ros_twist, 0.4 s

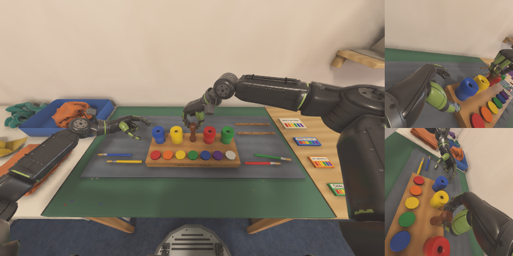R 504 -2 146, 1 -1 -100, 39 92 0, 24, tips 14 26 124, 25 65 125, 6 66 125, -10 43 56, -22 42 51. L 518 230 100, -16 -86 -49, -98 18 1, 79, tips 15 1 125, 24 -93 126, 6 -93 126, -10 -40 66, -21 -39 60. Base. Head 0 45. Camera 104 2 530, 71 0 -71, 0 -100 0

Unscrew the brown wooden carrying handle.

right_twist: {linear: {x: 0.000, y: -0.001, z: -0.002}, angular: {x: 0.01, y: 0.00, z: 1.72}}
right_gripper: {position: 0.009}
right_thumb: {thumb_x: 0.000, thumb_y: 0.000, thumb_z: 0.000}
right_index: {index_x: 0.000, index_y: 0.000, index_z: 0.000}
right_middle: {middle_x: 0.000, middle_y: 0.000, middle_z: 0.000}
right_ring: {ring_x: 0.000, ring_y: 0.000, ring_z: 0.000}
right_little: {little_x: 0.000, little_y: 0.000, little_z: 0.000}
left_twist: {linear: {x: 0.000, y: 0.000, z: 0.000}, angular: {x: 0.00, y: 0.00, z: 0.00}}
left_gripper: {position: 0.079}
left_thumb: {thumb_x: 0.000, thumb_y: 0.000, thumb_z: 0.000}
left_index: {index_x: 0.000, index_y: 0.000, index_z: 0.000}
left_middle: {middle_x: 0.000, middle_y: 0.000, middle_z: 0.000}
left_ring: {ring_x: 0.000, ring_y: 0.000, ring_z: 0.000}
left_little: {little_x: 0.000, little_y: 0.000, little_z: 0.000}
cmd_vel: {linear: {x: 0.000, y: 0.000}, angular: {z: 0.000}}
head: {pan: 0.00, tilt: 0.00}
